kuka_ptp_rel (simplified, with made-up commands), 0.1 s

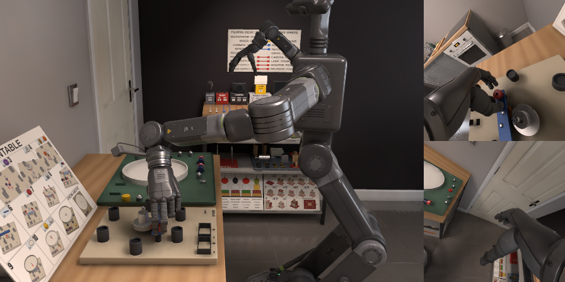R joints 79 87 -36 135 -88 95 -133, 305 -329 353, 0 0 -100, 100 0 0, 96, tips 15 -12 123, 21 106 124, 4 106 125, -13 107 122, -28 104 102. L joints 61 76 -74 83 55 -99 127, 359 617 71, 0 0 -100, 48 -88 0, 41, tips 16 -19 124, 24 -75 125, 6 -74 125, -10 -40 66, -21 -39 59. Torso joints 360. Base. Camera 40 1368 524, 23 -93 -28, -97 -24 1

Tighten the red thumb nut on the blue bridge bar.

R: PTP_REL {A1 -0.06, A2 0.05, A3 -0.03, A4 0.05, A5 -0.03, A6 -0.08, A7 0.01}
L: PTP_REL {A1 0.13, A2 -1.88, A3 1.02, A4 -4.02, A5 1.66, A6 -2.58, A7 3.39}
L: GRIP(40.7)
